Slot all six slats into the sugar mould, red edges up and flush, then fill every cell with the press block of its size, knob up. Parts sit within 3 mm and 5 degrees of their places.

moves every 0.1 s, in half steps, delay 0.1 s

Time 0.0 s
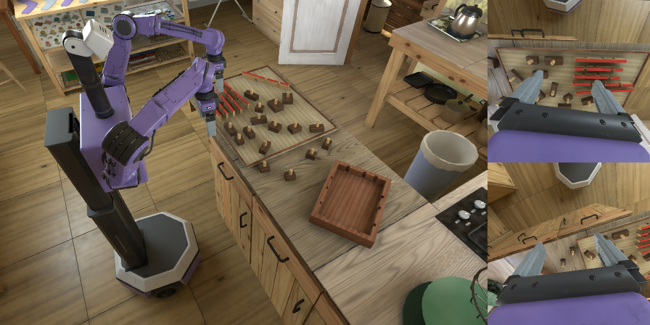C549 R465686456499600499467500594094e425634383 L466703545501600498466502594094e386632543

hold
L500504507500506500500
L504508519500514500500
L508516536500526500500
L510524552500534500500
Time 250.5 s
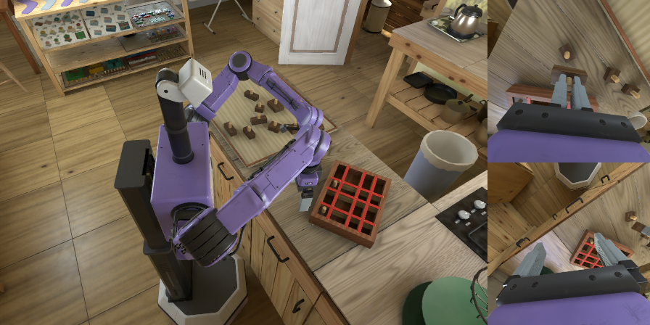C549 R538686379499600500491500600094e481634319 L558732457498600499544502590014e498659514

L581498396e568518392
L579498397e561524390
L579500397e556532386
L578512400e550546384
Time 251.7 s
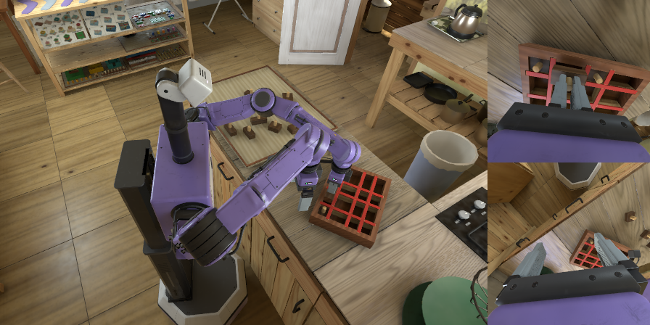C549 R538686380499600500491500600094e481634319 L583740425499600498545502589014e519673474

hold
hold
hold
hold
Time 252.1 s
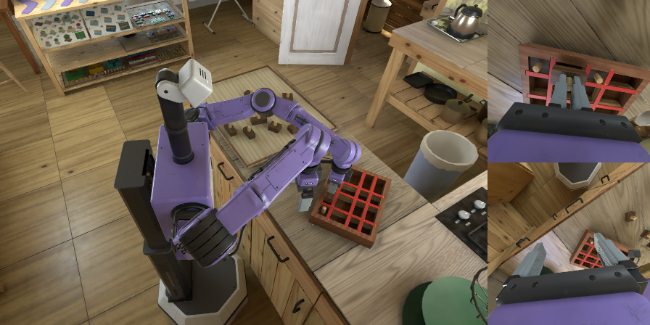C549 R538686379499600500491500600094e481634319 L583741425499600498545502589014e519672474

hold
L500502500
L501506502
L500508503
L500510503
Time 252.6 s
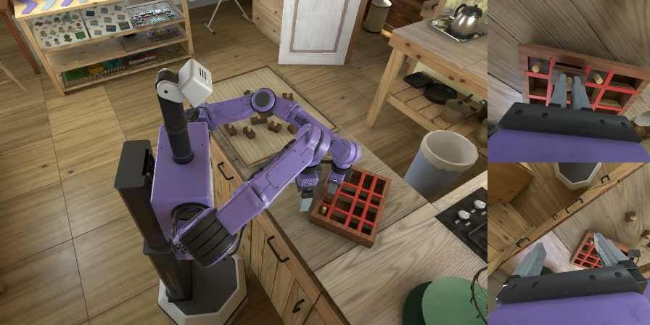C549 R538686379499600500491500600094e481634319 L583741425499600498545502589014e519673474

L501512502
L501512502
L501512502
L500512503
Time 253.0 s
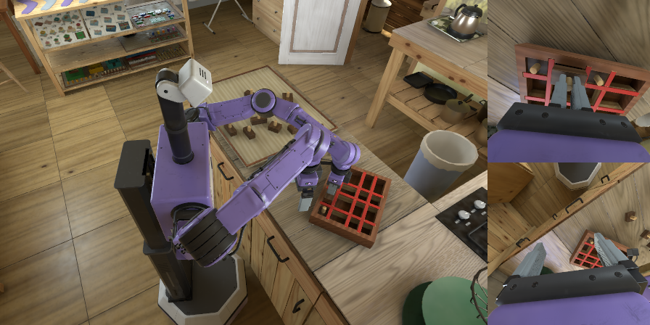C549 R538686379499600500491500600094e481634319 L583743425499600498545502589014e519673474

L500510503
L500508500
L500504500
hold
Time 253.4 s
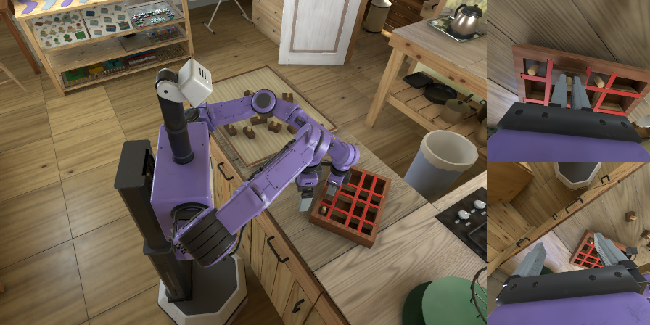C549 R538686379499600500491500600094e481634319 L583745426499600498545502589014e519674474

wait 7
L500502500
L500508500
L500514500
L500518500
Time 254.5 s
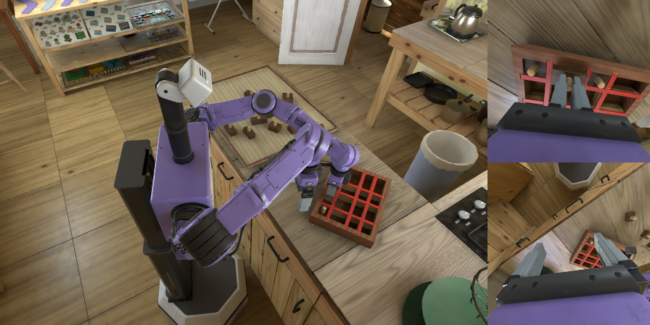C549 R538686379499600500491500600094e481634319 L583746426499600498545502589014e519674474

L500520500
L500520500
L500522500
L499520498
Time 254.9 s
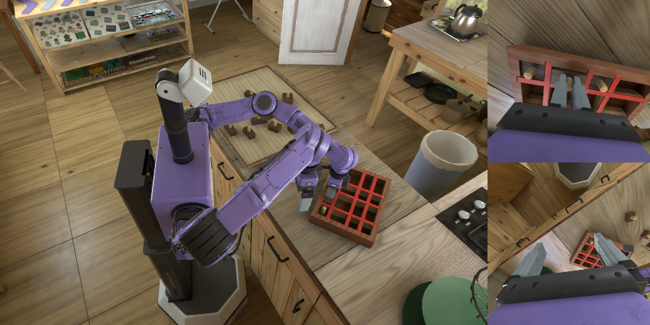C549 R538686379499600500491500600094e481634319 L583749425499600498545502589014e520676474

L499518498
L499512498
hold
hold
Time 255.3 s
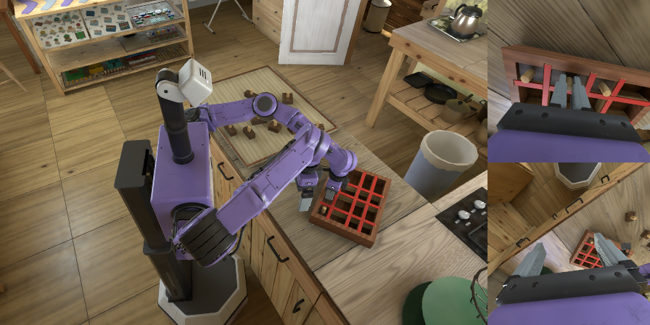C549 R538686379499600500491500600094e481634319 L583752425499600498545502589014e520677473

hold
L500500503500502500520
hold
hold
L500500500
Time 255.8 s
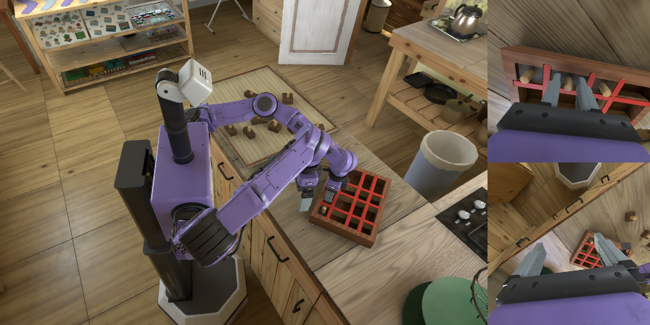C549 R538686379499600500491500600094e481634319 L583752426499600498546502589033e520677474

hold
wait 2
L497476500e497494507
L494452502500498500500
L478430518500494500500
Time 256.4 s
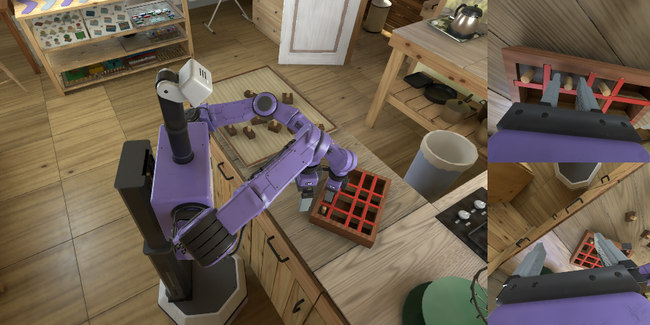C549 R538686379499600500491500600094e481634319 L583751425499600498546502589034e520677474

L459428539500490500500
L438446564500484500500
L425470581500478500500e454438601
L417488591498476501500e448450606
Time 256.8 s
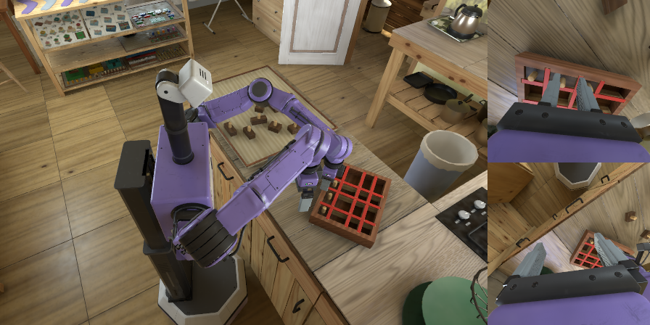C549 R538686379499600500491500600094e481634319 L576740432500600498540502592034e516667482

L414496593500476503500e442458605
L411500593500476503500e436466600
L411502593501476502500
L411504595501476502500
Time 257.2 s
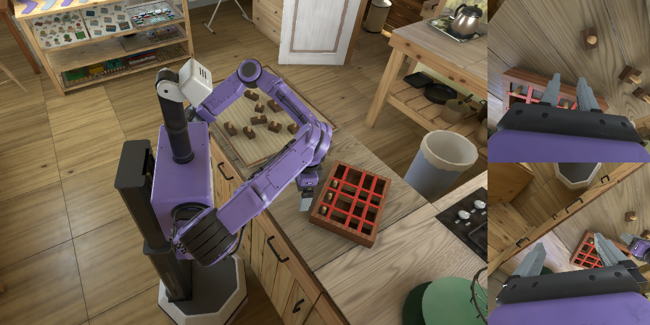C549 R538686379499600500491500600094e481634319 L561739448500600498526502596034e507659500

L413502599501476502500
L410502598500474503500e412494590
L409502597500474503500e406506589
L408502595501474502500e399516586
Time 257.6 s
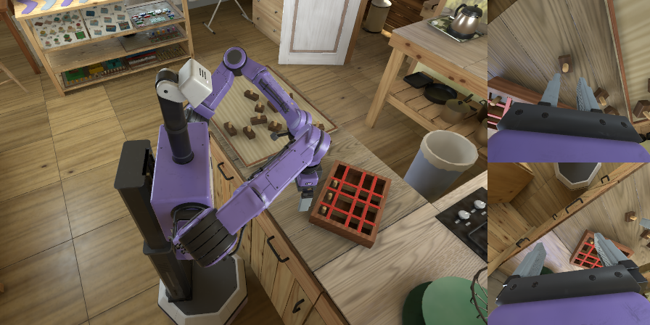C549 R538686379499600500491500600094e481634319 L546739464501600497512503599034e493656516

L407502593501476502500
L407502591501476502500
L409502589501476502500e386566578
L409502587501476504500e386614584
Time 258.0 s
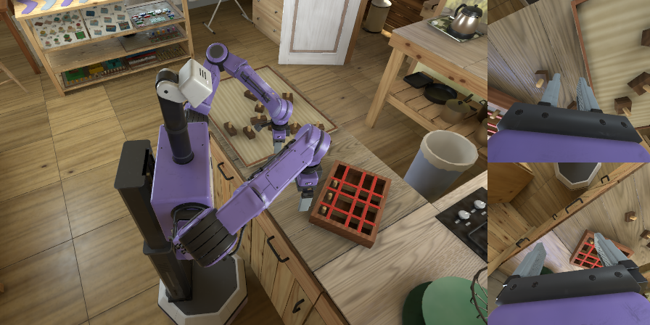C549 R538686379499600500491500600094e481634319 L531739480502600497497503600034e474660531

L411502585501476504500e386674581
L413502584501478504500
L417502584501478502500e400734522
L418502585503478500500e401698489
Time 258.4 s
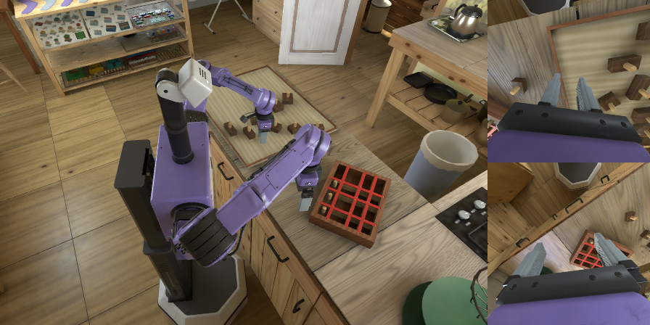C549 R538686379499600500491500600094e481634319 L516739495501600496483504599034e454686545

L415502590504476502500e390638470
L409502597504474502500e373576460
L408502598504474502500e371536454
L406502599503474505500e372510451
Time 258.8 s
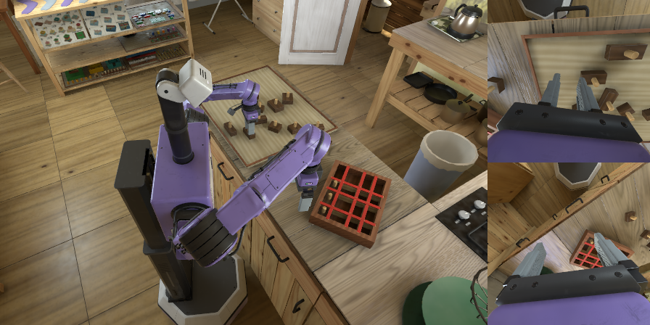C549 R538686379499600500491500600094e481634319 L504739507502600496472504596034e435716542

L409502597503476505500e381494447
L412506594502476503500e389488441
L415516590502476503500e399488437
L433530572502482503500e424494446
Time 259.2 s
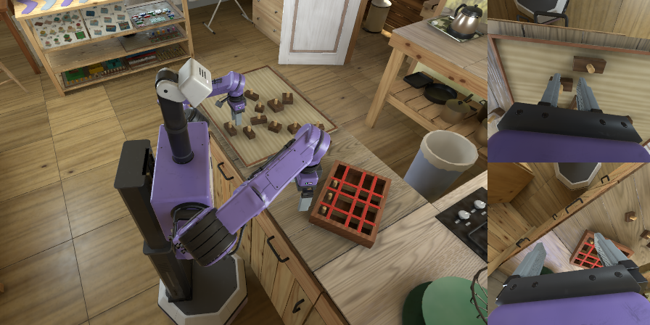C549 R538686379499600500491500600094e481634319 L487740525502600497457504590034e414718533

L460544543e452502460
L484540519e478506479
L496526505e490504490
hold
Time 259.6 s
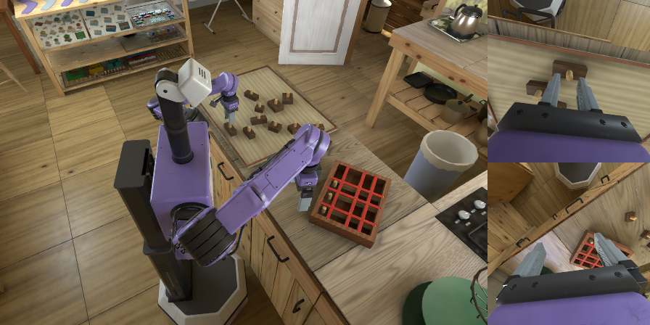C549 R538686379499600500491500600094e481634319 L480747533501600498452503587034e404718525

hold
hold
hold
hold
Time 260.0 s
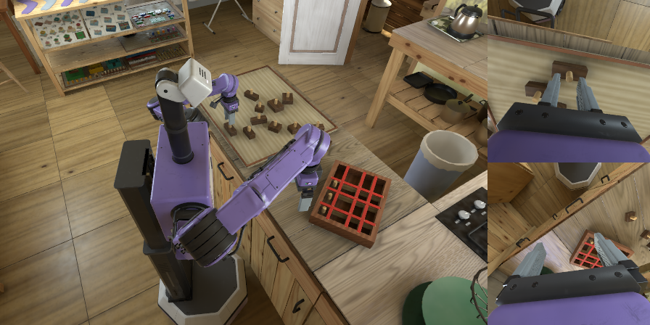C549 R538686379499600500491500600094e481634319 L480747533501600498452502587034e403718525

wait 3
L500500500
L500504500
L501512502e496500498
L501520502e495500496
L500526500e493502493
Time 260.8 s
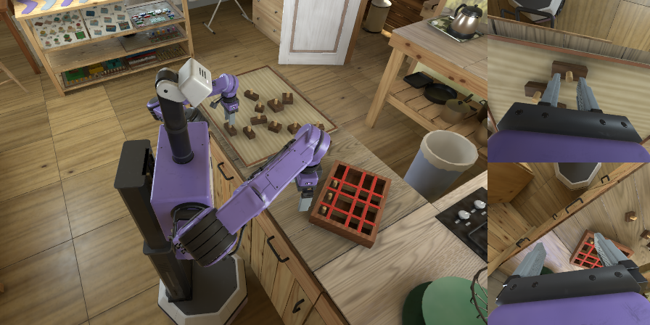C549 R538686379499600500491500600094e481634319 L480748533501600498451502587034e403718524

L498526501
L498526501
L500522503
L498516501
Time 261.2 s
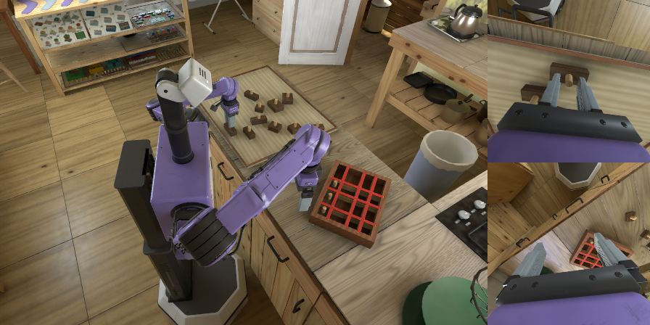C549 R538686379499600500491500600094e481634319 L480752533501600498451502587034e402719523

L500508500
L500504500
hold
hold
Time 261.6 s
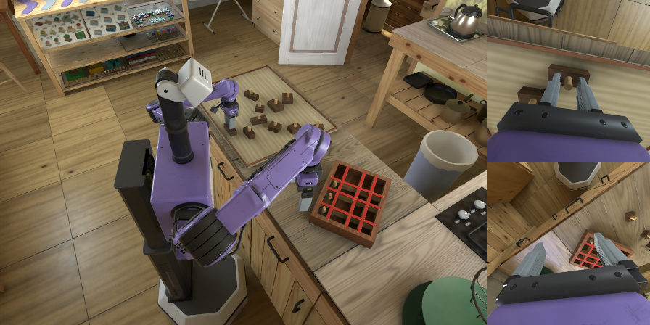C549 R538686379499600500491500600094e481634319 L480755533501600498451502587034e402720522

hold
L500500500500500500494
hold
L500500500500500500494
hold
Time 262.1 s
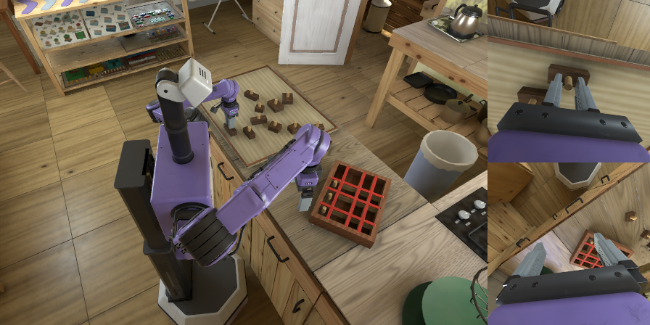C549 R538686379499600500491500600094e481634319 L480755533501600498451502587028e402721522

L500500500500500500494
hold
L500498500500500500495
hold
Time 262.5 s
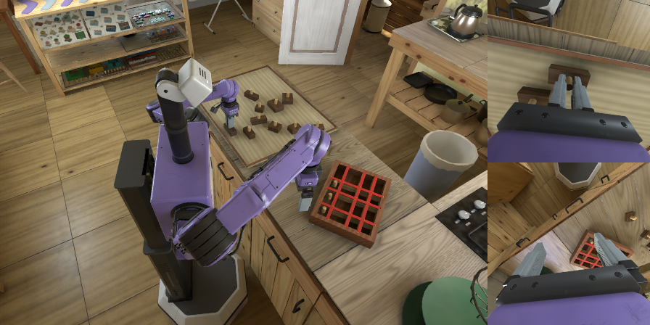C549 R538686379499600500491500600094e481634319 L480755533501600498451502587015e402721522

hold
hold
L499500498500500500495
hold
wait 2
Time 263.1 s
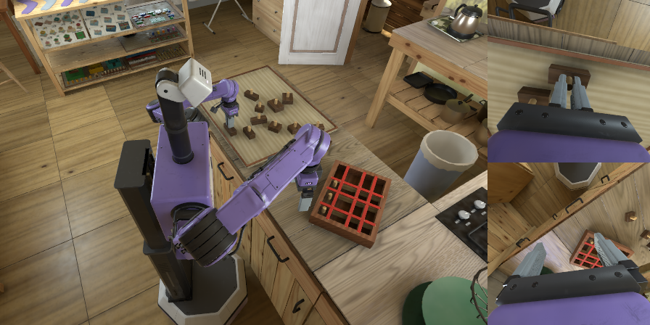C549 R538686379499600500491500600094e481634319 L480755533501600498451502587014e402721522

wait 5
L500476500
L500452500
L502418499
L504400499e509436533
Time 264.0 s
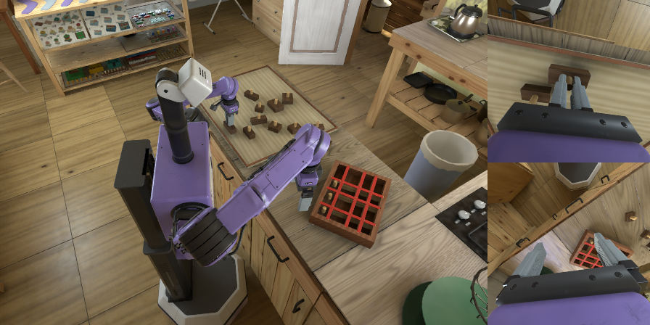C549 R538686379499600500491500600094e481634319 L480750533501600498451502587014e402718523

L523400511500502500500
L547416525500504500500
L576446541500506500500
L598472551500506500500
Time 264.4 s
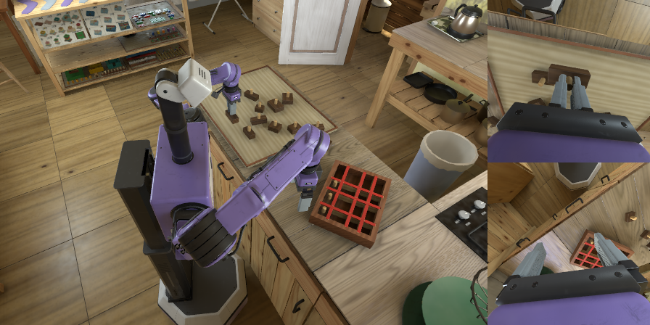C549 R538686379499600500491500600094e481634319 L484734535501600498453502588014e406707530

L610492554500508500500
L614498554502508499500
L615498555502508499500
L613498555502508499500
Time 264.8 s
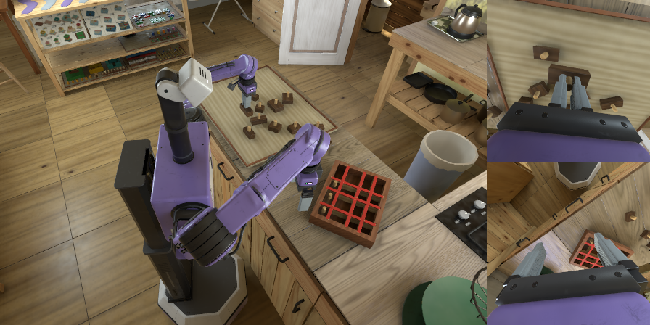C549 R538686380499600500491500600094e481634319 L503732545500600497457503590014e423701541

L612498558502508499500
L611500559503508498500
L612500560502508496500
L610502561502508496500
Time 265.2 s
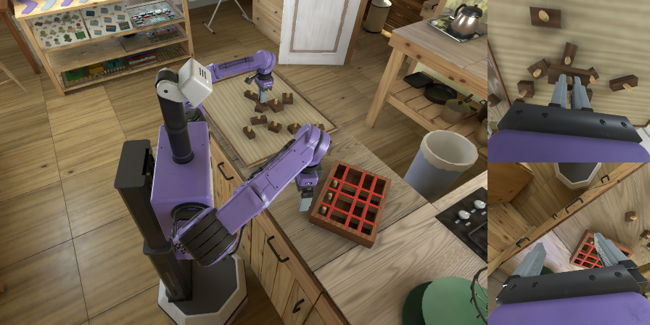C549 R538686379499600500491500600094e481634319 L522732554500600497461503592014e442697546

L609500560503508498500
L608500555503508498500
L608500555503508498500
L605502555502508499500
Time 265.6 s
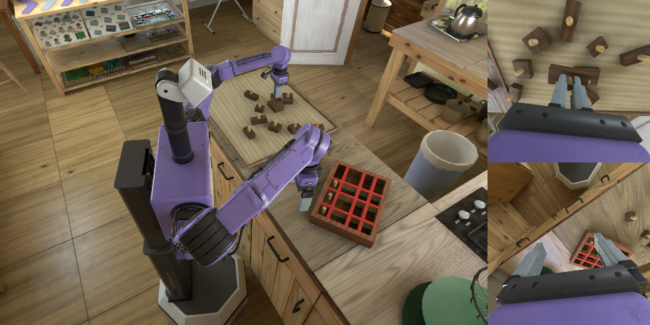C549 R538686379499600500491500600094e481634319 L539732563500600497465503594014e461692545

L590500547502506499500
L567500536503506498500
L538498522
hold
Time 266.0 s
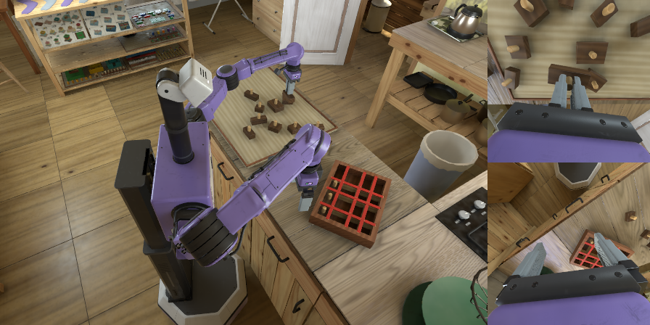C549 R539686379499600500491500600094e481634319 L556732571500600497469503595014e482688538

hold
hold
hold
hold
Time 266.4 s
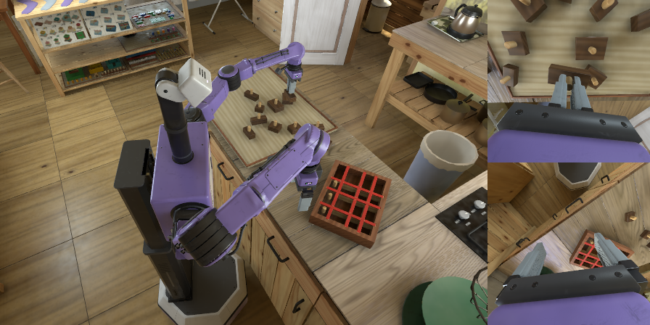C549 R538686379499600500491500600094e481634319 L557732572501600498470503595014e484688537

hold
L500500500e500482497
Le502472496
Le500462493
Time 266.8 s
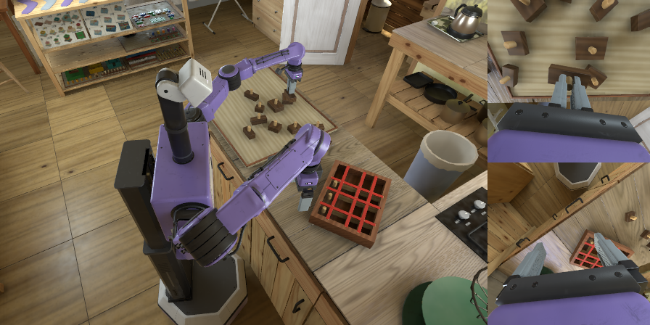C549 R538686379499600500491500600094e481634319 L557732572501600498470502595014e484687537

Le500464493
Le503462490
L499498498e502462489
Le505460487
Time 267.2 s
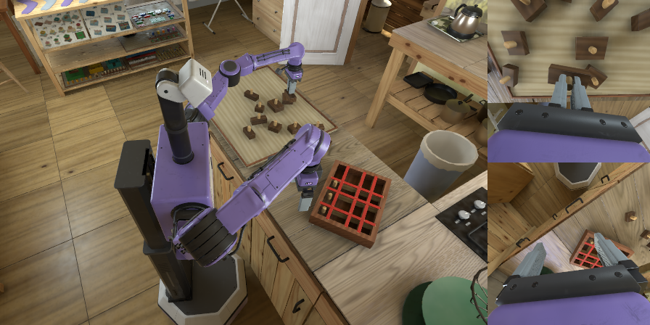C549 R538686379499600500491500600094e481634319 L557732572501600498470502595014e484681536

Le507464485
Le513462481
Le513466481
Le517466478
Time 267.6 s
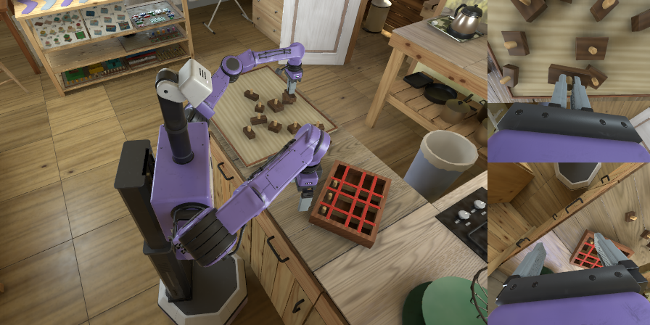C549 R538686379499600500491500600094e481634319 L557732572501600498470503595014e485674533

Le519466474
Le524468471
Le524470468
Le524474468
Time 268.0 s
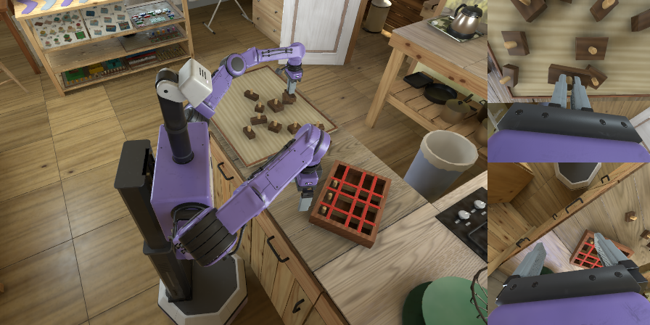C549 R538686379499600500491500600094e481634319 L557732572501600498470503595014e488669529

Le528478467
Le528482467
hold
hold
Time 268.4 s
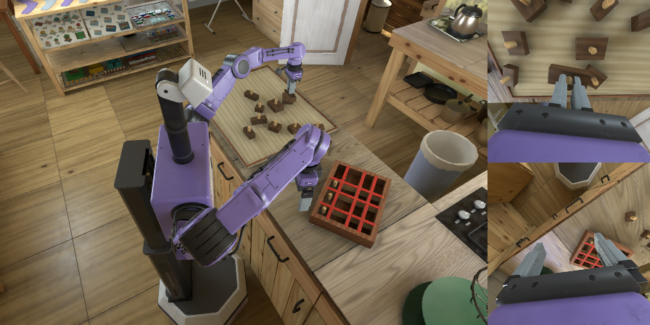C549 R538686379499600500491500600094e481634319 L557732572501600498470503595014e493664523

hold
hold
hold
B500500495
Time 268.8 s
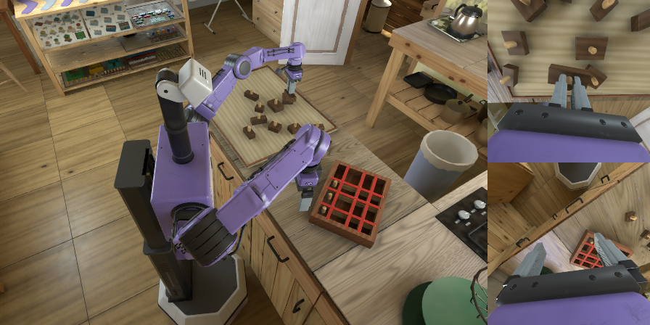C549 R538686379499600500491500600094e481634319 L557732572501600498470502595014e494664522

B500500485
L500498500 B500500472
L502498496 B500500461
R499500496 B500500450
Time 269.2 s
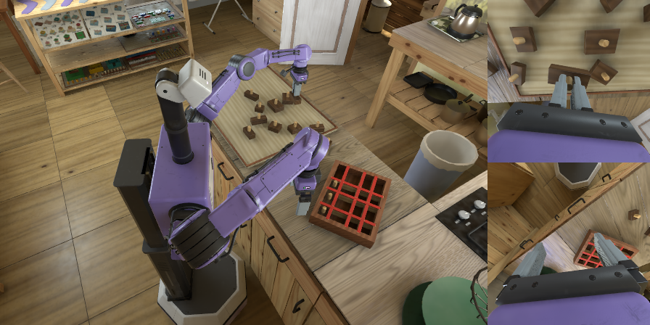C549 R536686375499600500497500600094e478634318 L566732566501600497475503597014e498664520

R499500496 L504498495 B500500441
B500500433
B500500427
R498500497 L500498497 B500500422
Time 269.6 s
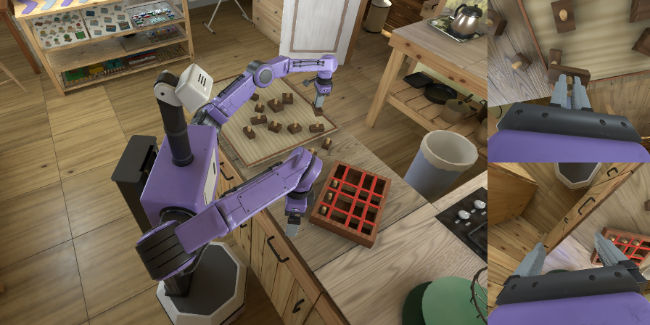C549 R529686358499600500514500599094e462634312 L591732541500600497492503600014e515664508

B500500419
B500500418
B500500419
B500500421
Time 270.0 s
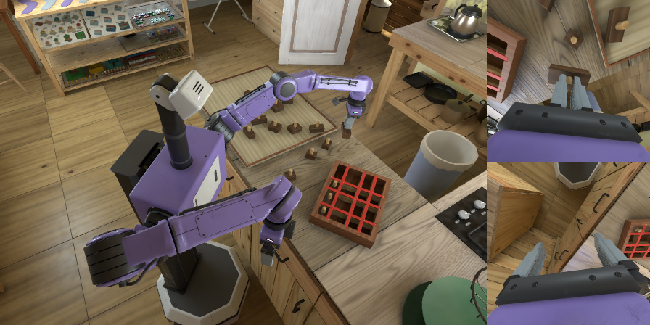C549 R514686338499600501537500593094e439634309 L617732501500600498515502599014e536664488

B500500425
B500500431
B500500439
B500500448
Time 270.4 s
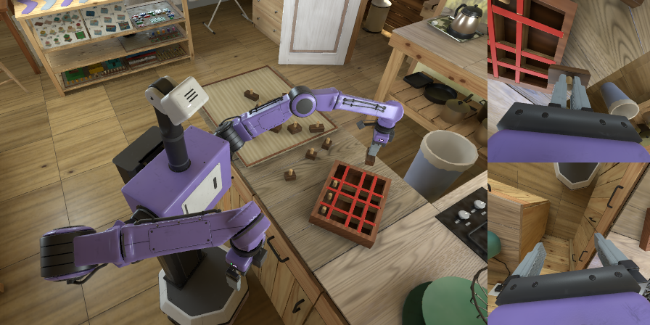C549 R497686323499600501556500583094e417634312 L632732462499600498536502593014e550664465

R501500502 L500500503 B500500458
L501500504 B500500470
R502500503 L499500506 B500500481
hold
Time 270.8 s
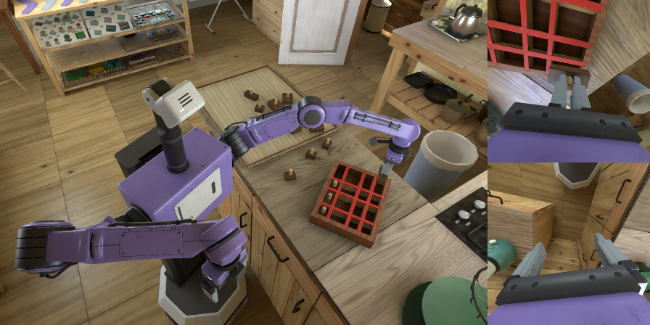C549 R487686317499600501564500576094e405634315 L637732440499600498546502589014e556664450

R502498503 L499500506
hold
hold
hold
